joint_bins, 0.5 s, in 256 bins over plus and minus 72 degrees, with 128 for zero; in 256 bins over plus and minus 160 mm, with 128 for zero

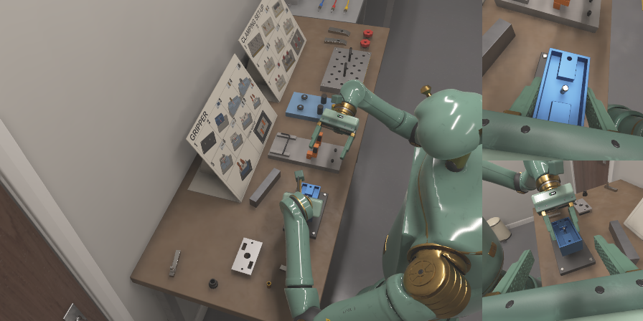R joints 9 36 14 126 -109 104 -79, 375 -204 165, 17 91 -38, 98 -18 1, 90. L joints 53 20 -58 111 -139 86 -42, 401 -66 73, 0 -68 -73, -100 -1 0, 60. Torso joints 329. Base. Camera 244 732 1219, 27 -59 -76, -94 -33 -7

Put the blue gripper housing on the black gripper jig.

128 128 128 128 128 128 128 209 126 128 128 127 128 124 126 115 128 128 128 128
